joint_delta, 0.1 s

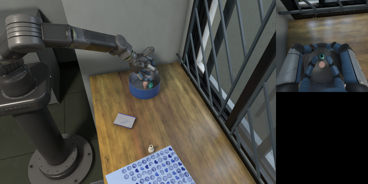R joints -127 -50 -120 104 79 -32 28, 666 -78 851, 67 -8 -74, -60 -64 -47, 39, tips 0 -27 146, 27 0 146, 0 27 146, -27 0 146. Camera 395 -815 1540, 18 66 -73, 97 -25 0

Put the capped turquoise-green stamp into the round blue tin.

R538554544515596495432505t500497500i503500500m500503500r497500500
